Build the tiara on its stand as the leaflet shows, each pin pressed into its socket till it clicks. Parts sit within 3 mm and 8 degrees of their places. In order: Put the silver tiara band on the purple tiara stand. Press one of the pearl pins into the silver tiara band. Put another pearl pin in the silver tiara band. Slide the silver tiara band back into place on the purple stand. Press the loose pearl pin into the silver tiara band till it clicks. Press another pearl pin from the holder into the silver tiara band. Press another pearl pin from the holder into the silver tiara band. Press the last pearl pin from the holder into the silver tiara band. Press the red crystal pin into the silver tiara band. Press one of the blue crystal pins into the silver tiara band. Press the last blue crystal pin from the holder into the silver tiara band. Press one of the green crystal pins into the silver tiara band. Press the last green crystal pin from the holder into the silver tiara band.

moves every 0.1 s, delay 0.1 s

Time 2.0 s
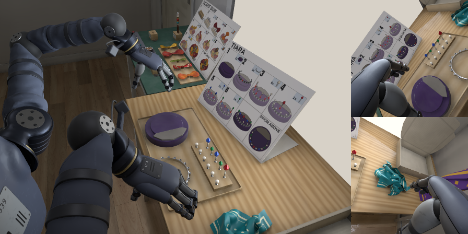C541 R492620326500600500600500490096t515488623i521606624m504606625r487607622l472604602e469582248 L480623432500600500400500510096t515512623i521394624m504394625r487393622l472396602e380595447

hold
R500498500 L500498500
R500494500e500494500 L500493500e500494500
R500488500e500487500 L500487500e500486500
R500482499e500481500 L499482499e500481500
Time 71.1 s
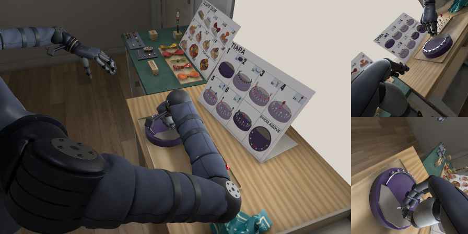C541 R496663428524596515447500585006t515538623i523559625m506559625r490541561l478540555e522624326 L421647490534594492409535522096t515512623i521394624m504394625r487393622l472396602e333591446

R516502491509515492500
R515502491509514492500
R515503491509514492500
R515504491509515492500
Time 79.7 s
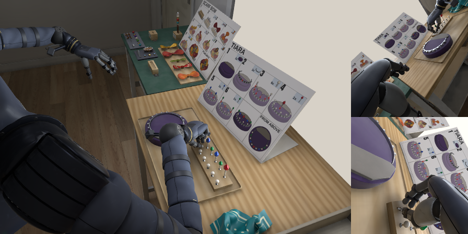C541 R521673415541591508531478592006t515538624i524558625m506559625r490541562l479540556e505643308 L421647490534594492409535522096t515512623i521394624m504394625r487393622l472396602e333591446

R500496500i500499499m500499499r500500501l500500501
R500489500t500498500i500502500m500501499r500500501
R501479500500499501500t500493501i500504501m500504501l500499501
R501469500499498501500t500493501i500504501m500504501
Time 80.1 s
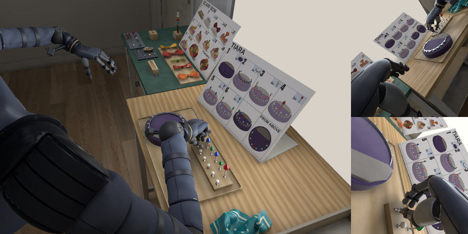C541 R521669415540591509531478592006t515538624i524559625m506559624r490540565l479540558e505643309 L421647490534594492409535522096t515512623i521394624m504394625r487393622l472396602e333591446

R502468500497494502500r500500501l500500501
R503473500495490503500l500500501
R504483500494487504500
R504494499494485505500
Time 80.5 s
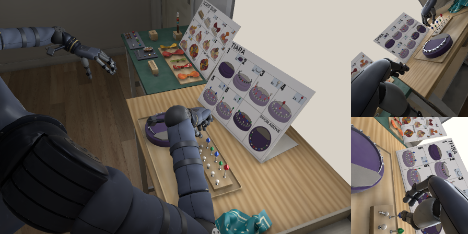C541 R522657415536593508521483596015t515532624i524562626m506562625r490540566l479539559e512638311 L421647490534594492409535522096t515512623i521394624m504394625r487393622l472396602e333591446

R504504499494484506500
R504511500494484506500
R504515500494484505500
R504518500494485505500
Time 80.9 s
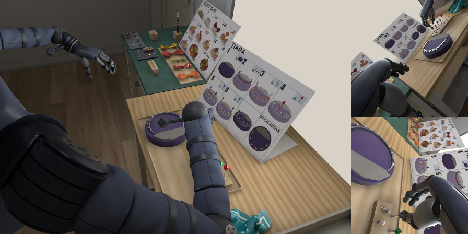C541 R523660415527596507499494600015t515532624i524562626m506562625r490540566l479539560e519632310 L421647490534594492409535522096t515512623i521394624m504394625r487393622l472396602e333591446

R504517500495487504500
R502514500496491503500
R501508499498495502500
hold
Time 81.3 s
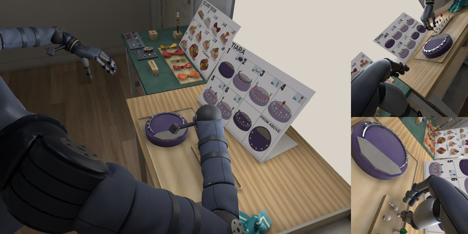C541 R524667415521598504482500598015t515532624i524562626m506562625r490540566l479539560e521628311 L421647490534594492409535522096t515512623i521394624m504394625r487393622l472396602e333591446

hold
R500500500500499501500
R500500501499497501500t500492500i500507500m500507500
R499500501499494501500
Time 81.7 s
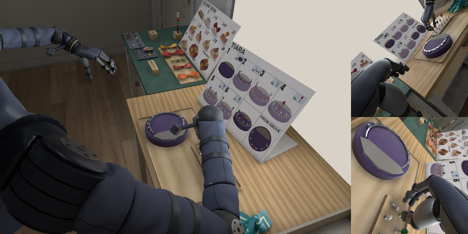C541 R524667414519598504480500598015t515532624i524562626m506562625r490540566l479539560e522628311 L421647490534594492409535522096t515512623i521394624m504394625r487393622l472396602e333591446

R497501502498489501500i500506500
R496503502497485502500
R495505502497484502500
R495507502497484502500
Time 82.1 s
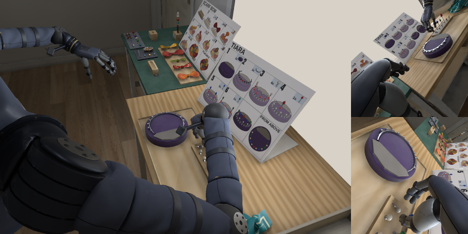C541 R523668415517599504463503593030t515524624i524569626m506569625r490540566l479539560e523626313 L421647490534594492409535522096t515512623i521394624m504394625r487393622l472396602e333591446

R496508501497488502500
R498508501498493501500
R499510500
R500511500500499500500
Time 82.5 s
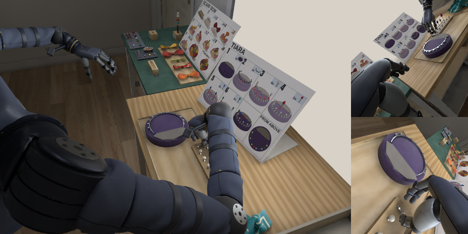C541 R521671416515599503449505586030t515524624i524569626m506569625r490540566l479539560e523625317 L421647490534594492409535522096t515512623i521394624m504394625r487393622l472396602e333591446

R500510500
R500507500
R500504501
R500501503
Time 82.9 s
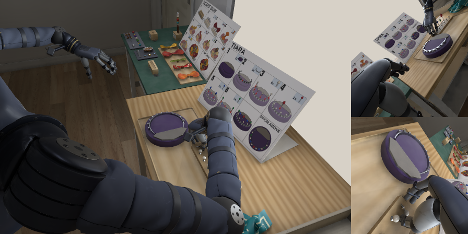C541 R521675416514599503448505585030t515524624i524569626m506569625r490540566l479539560e522626317 L421647490534594492409535522096t515512623i521394624m504394625r487393622l472396602e333591446

R500501504
R500501504t499502500
R500501504
R499501504
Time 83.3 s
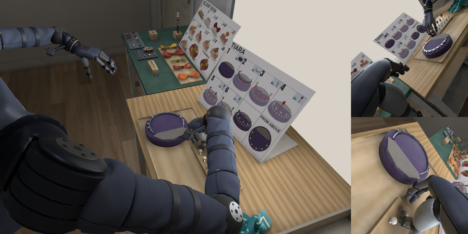C541 R521675418515599503448505585031t515523625i524569626m506569625r490540566l479539560e522626319 L421647490534594492409535522096t515512623i521394624m504394625r487393622l472396602e333591446

R499501504
R499501505
R500501505t500504499
R500501504
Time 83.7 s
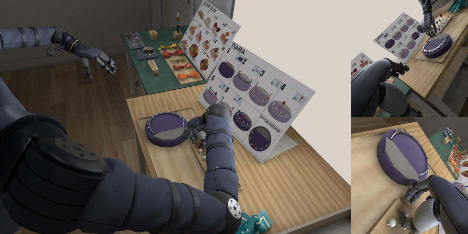C541 R521675419515599502448506585032t514522625i524569626m506569625r490540566l479539560e521626320 L421647490534594492409535522096t515512623i521394624m504394625r487393622l472396602e333591446

R500501503
Rt501505499
hold
hold
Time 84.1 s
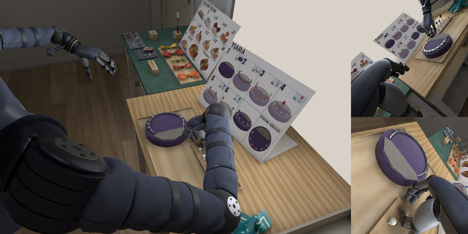C541 R521675420515599502448506585030t515524624i524569626m506569625r490540566l479539560e521626322 L421647490534594492409535522096t515512623i521394624m504394625r487393622l472396602e333591446

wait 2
R500500500
R500499500500501501500t500502500i500498500m500499500
R501500501499504501500t501505499i500496499m500497499r500500499l500500499
R502500503498507501500t500504499i500496499m500496499r500500497l500500497
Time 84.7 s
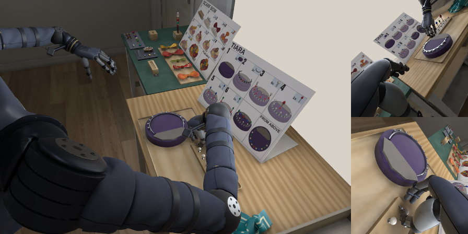C541 R521675420514599502449505586027t515526624i524568626m506569625r490540566l479539560e521626321 L421647490534594492409535522096t515512623i521394624m504394625r487393622l472396602e333591446

R501500503497508502500t500506499i500496499m500496499l501500497
R501500503497508502500t500502500i500498500m500498500r500500497
R502500503497509501500t500503500i500498500m500498500r500500497l501501498
R502500502497509501500t500500502i500498501m500498501r500500503l500500503
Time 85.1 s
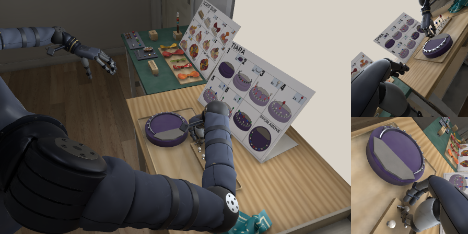C541 R521675421511599496460508591018t515531623i524564625m506565625r490540563l479539557e521626323 L421647490534594492409535522096t515512623i521394624m504394625r487393622l472396602e333591446

R501500502497508502500t500499500i500500501m500499500r500500503
R501500502497508502500t500499501i500499501m500499501r500500504
R501501503497509502500i500499500m500499500
R501500504497508501500
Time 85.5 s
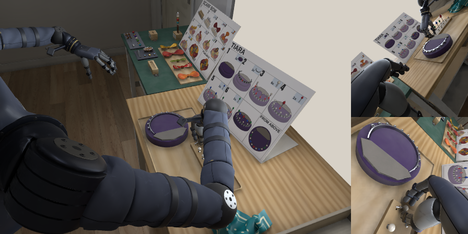C541 R522675422508599490472512595017t515531624i524563626m506563625r490540566l479539560e520626326 L421647490534594492409535522096t515512623i521394624m504394625r487393622l472396602e333591446

Rt500501500
R500500501500502500500
hold
R500500499500500500500
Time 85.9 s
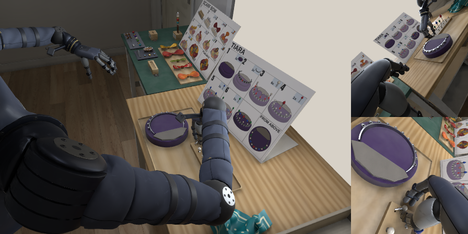C541 R522675423506599488478513597016t515531625i524562626m506562625r490540566l479539560e519626327 L421647490534594492409535522096t515512623i521394624m504394625r487393622l472396602e333591446

hold
R498501498496500499500
R498501497493500499500
R498500498495500499500
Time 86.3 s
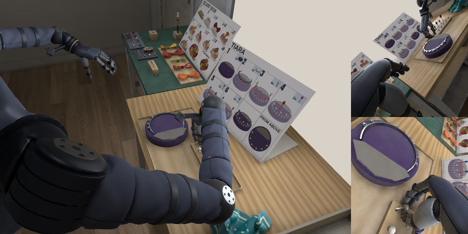C541 R522676422507598484478517596016t515531624i524562626m506562625r490540566l479539560e519626328 L421647490534594492409535522096t515512623i521394624m504394625r487393622l472396602e333591446

hold
hold
hold
Rt500505500i500494500m500495500
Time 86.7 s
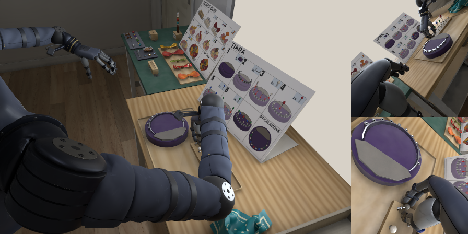C541 R521676422508598481478520595016t515531624i524562626m506562625r490540566l479539560e519625329 L421647490534594492409535522096t515512623i521394624m504394625r487393622l472396602e333591446

hold
Rt500505500m500495500
Rt500502499i500498499m500499499r500500499
Rt500504499i500497499m500498499r500500497l500500498
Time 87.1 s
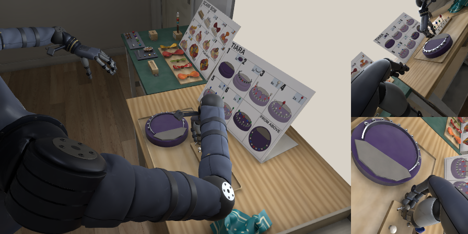C541 R521675422508598481478520595007t515535625i524557626m506558625r490540566l479539560e519625329 L421647490534594492409535522096t515512623i521394624m504394625r487393622l472396602e333591446

Rt500504499
Rr500500497l500500497
Rr500501498
Rr500501498l500501498
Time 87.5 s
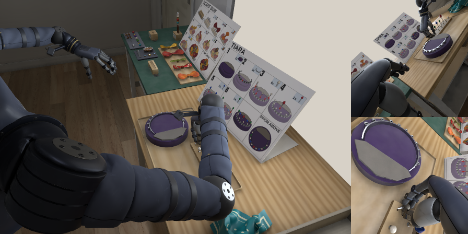C541 R521675422508598481478520595004t515537624i524555625m506557625r490540563l479539557e519625329 L421647490534594492409535522096t515512623i521394624m504394625r487393622l472396602e333591446

Rt500503499m500498499r500501498
Rl500501499
R500498500
R500495500501500499500
R500493499503502497500
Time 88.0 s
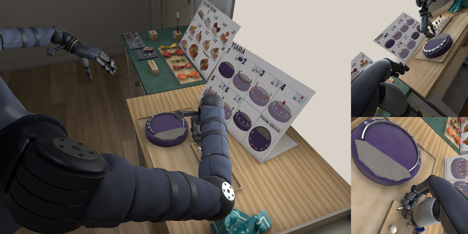C541 R521675422508598481478520595004t515537624i524555625m506557625r490541561l479540555e519625330 L421647490534594492409535522096t515512623i521394624m504394625r487393622l472396602e333591446

R500495497506504494500
R498497496509505491500e503505480
R497498495511506489500
R498497496512507488500
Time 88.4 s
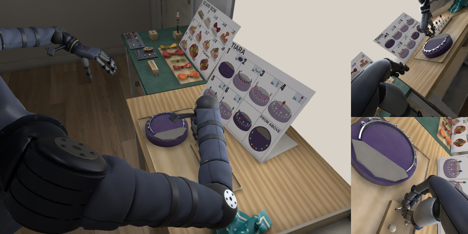C541 R521673421516598489485514598004t515537624i524555625m506557625r490541561l479540555e520626324 L421647490534594492409535522096t515512623i521394624m504394625r487393622l472396602e333591446

R498498496512507487500
R497499496512506487500
R497499496512506487500
R498499496513507487500
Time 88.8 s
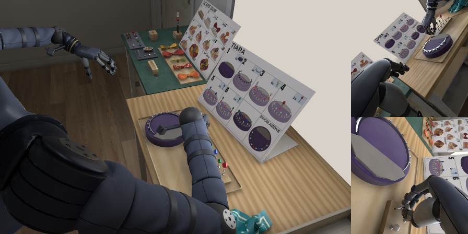C541 R521672420534594504496498600004t515537624i524555625m506557625r490541561l479540555e518631315 L421647490534594492409535522096t515512623i521394624m504394625r487393622l472396602e333591446

R498499497513507488500
R498500497512507488500
R498500497512507487500
R498501496512507487500
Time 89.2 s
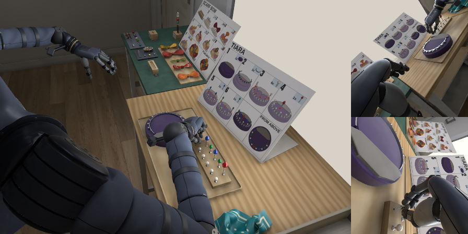C541 R521671419551584516504479598004t515537624i524555625m506557625r490541561l479540555e511639309 L421647490534594492409535522096t515512623i521394624m504394625r487393622l472396602e333591446

R498501497512507487500
R500502498510506488500
R500503498508504491500
R499504498505503495500
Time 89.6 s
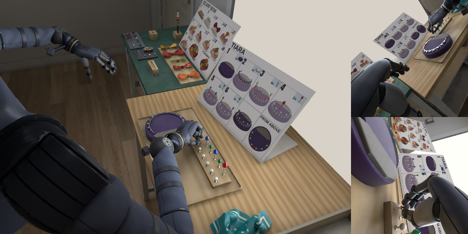C541 R521671418567570524508461592004t515537624i524555625m506557625r490541561l479540555e500646305 L421647490534594492409535522096t515512623i521394624m504394625r487393622l472396602e333591446

R499504499
R500503500
hold
hold
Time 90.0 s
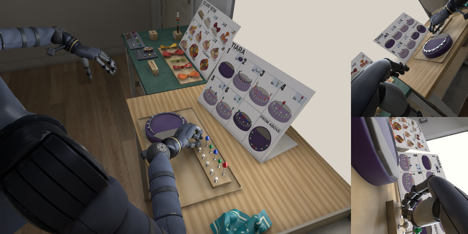C541 R521672418571566525509457590004t515537624i524555625m506557625r490541561l479540555e497648304 L421647490534594492409535522096t515512623i521394624m504394625r487393622l472396602e333591446

hold
R499501500499499499500
R499501500498498499500
R499502499
R499502499500500501500
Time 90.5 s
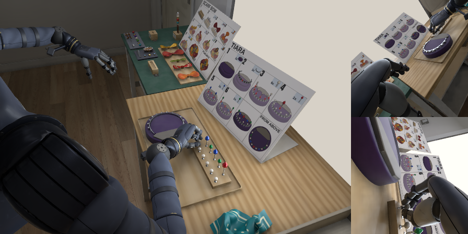C541 R520673418571566525507458591004t515537624i524555625m506557625r490541561l479540555e498648304 L421647490534594492409535522096t515512623i521394624m504394625r487393622l472396602e333591446

R500501500498500505500
R501499501496500510500
R502499501496500512500
R501499500496500513500
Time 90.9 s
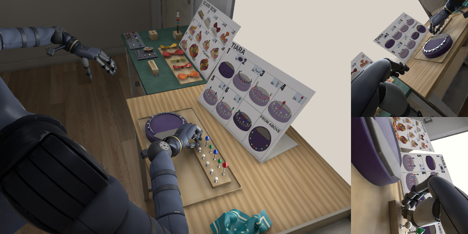C541 R520673418566572523510462592004t515537624i524555625m506557625r490541561l479540555e499647304 L421647490534594492409535522096t515512623i521394624m504394625r487393622l472396602e333591446

R501498500495500513500
R501498500495500513500t501503499e514491506
R502498501496500512500
R502498501496500511500
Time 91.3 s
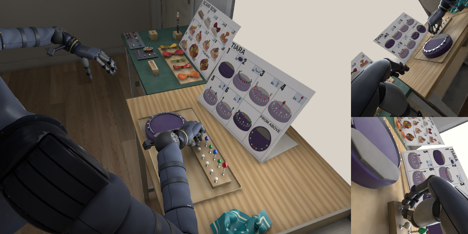C541 R520673418551584518516470594004t515537624i524555625m506557625r490541561l479540555e504644306 L421647490534594492409535522096t515512623i521394624m504394625r487393622l472396602e333591446

R501499500497500507500
R500499500499500503500
hold
hold
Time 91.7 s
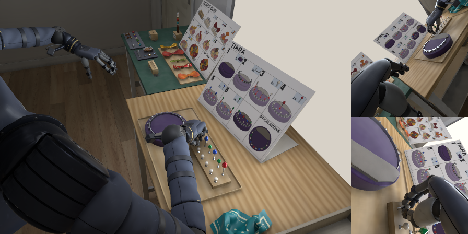C541 R520673418541590514519476595004t516537624i524555625m506557625r490541561l479540555e507642308 L421647490534594492409535522096t515512623i521394624m504394625r487393622l472396602e333591446

hold
hold
hold
hold
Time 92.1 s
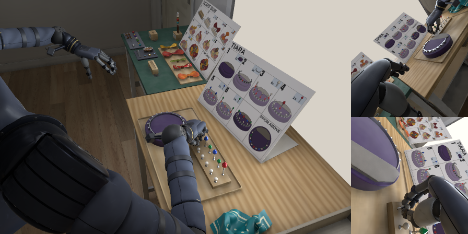C541 R520673418541590514519476595004t516537624i524555625m506557625r490541561l479540555e507642308 L421647490534594492409535522096t515512623i521394624m504394625r487393622l472396602e333591446

hold
R500500500
hold
R500500500501500498500
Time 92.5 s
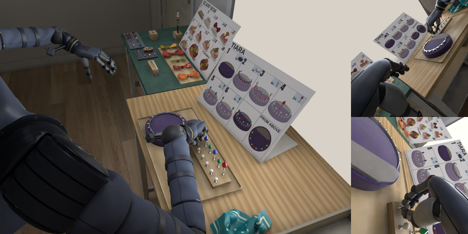C541 R520673418541590514519476595004t516537624i524555625m506557625r490541561l479540555e507642308 L421647490534594492409535522096t515512623i521394624m504394625r487393622l472396602e333591446

R499498499503500492500
R497497498505500486500
R496497498506500484500
R496499498506500483500
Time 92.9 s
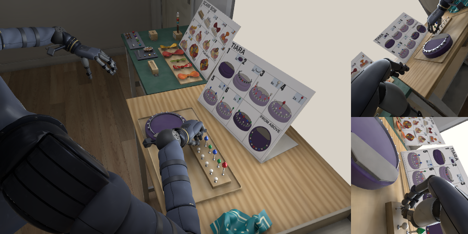C541 R520672417553582519515469594004t516537624i524555625m506557625r490541561l479540555e504643306 L421647490534594492409535522096t515512623i521394624m504394625r487393622l472396602e333591446

R496500499506500483500
R496501499506500483500
R497502499506500483500e489506496
R497503498505500485500
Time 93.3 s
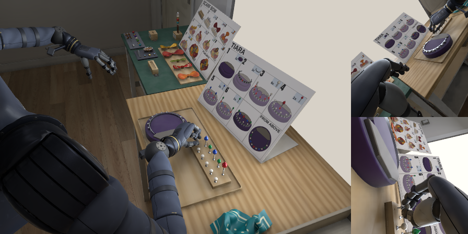C541 R519672417572564525506458591004t516537624i524555625m506557625r490541561l479540555e498647304 L421647490534594492409535522096t515512623i521394624m504394625r487393622l472396602e333591446

R498502499503500491500
R500503500501500497500
hold
hold
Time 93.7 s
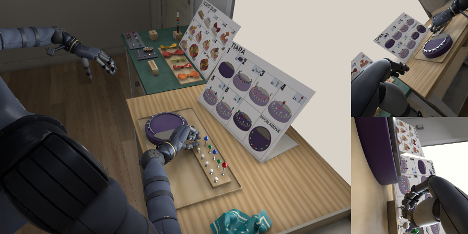C541 R519672417579555527501454589004t516537624i524555625m506557625r490541561l479540555e495649303 L421647490534594492409535522096t515512623i521394624m504394625r487393622l472396602e333591446

hold
R500500499
R499500498m500499500
R499501499t500502500
R500502499r500500501l500500501
R500502500t500501500
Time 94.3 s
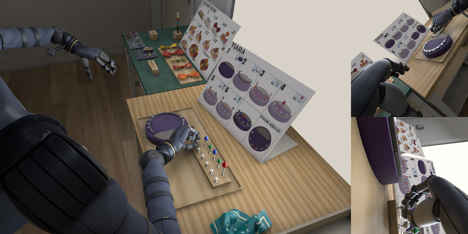C541 R518673417579555527501454589004t516537624i524555625m506557625r490541561l479540555e495649303 L421647490534594492409535522096t515512623i521394624m504394625r487393622l472396602e333591446

R499502500
R499502500r500500501l500499501
R499502499
hold
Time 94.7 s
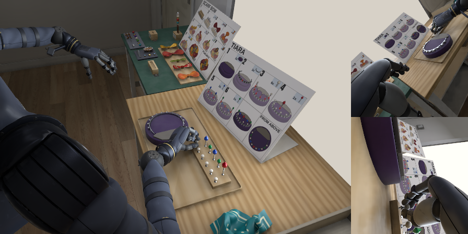C541 R518674417579555527501454589004t516537624i524555625m506557625r490541562l479540556e495649303 L421647490534594492409535522096t515512623i521394624m504394625r487393622l472396602e333591446

hold
hold
Rt500501500i500499500m500499500
Rt501500500i500499500m500499500
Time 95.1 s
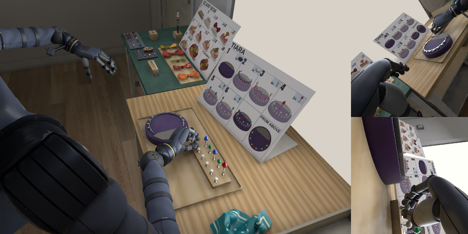C541 R518674417579555527501454589004t516537624i524555625m506557625r490541562l478539557e495649302 L421647490534594492409535522096t515512623i521394624m504394625r487393622l472396602e333591446

R499501499t500498500i500502500m500502500
Rt500497500i500503500m500503500
hold
Ri500502500
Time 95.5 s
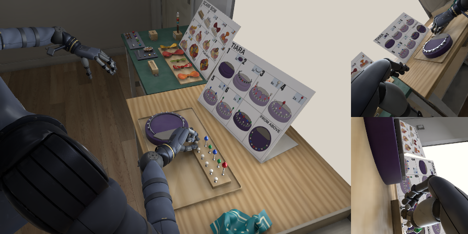C541 R518674416579555527501454589008t516535624i524557625m506560625r490541562l478539557e494649302 L421647490534594492409535522096t515512623i521394624m504394625r487393622l472396602e333591446

hold
Rt500498500
R500499500t500494500i500505500m500503500r500500501l500500501
Rt500494500r500500502l500500502
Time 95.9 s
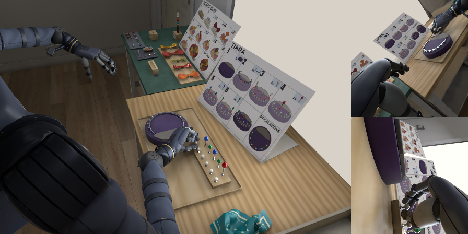C541 R518674416579555527501454589010t515534624i524559625m506560625r490541562l478539557e494649302 L421647490534594492409535522096t515512623i521394624m504394625r487393622l472396602e333591446

R500499500t500494500
Rr500499502
Rt500497501l501500501
Rr500499501
Rl500500501
R501497500
